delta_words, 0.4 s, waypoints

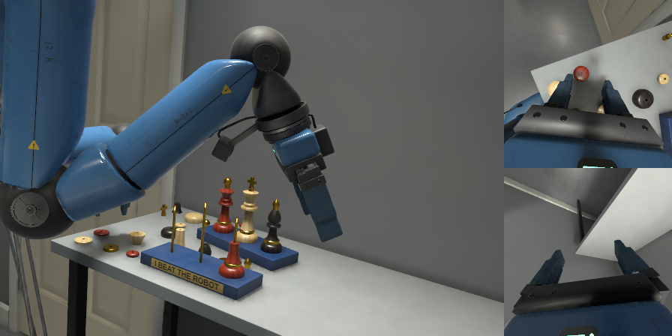R 110 186 660, 45 89 7, -10 -3 99, 94. L -322 390 1256, -21 88 42, 89 0 46, 55. Base. Camera 467, 2 19 98, 99 -10 0

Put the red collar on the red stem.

R right 0 L left 27 down 36 away 19 ccw 5 B500500500
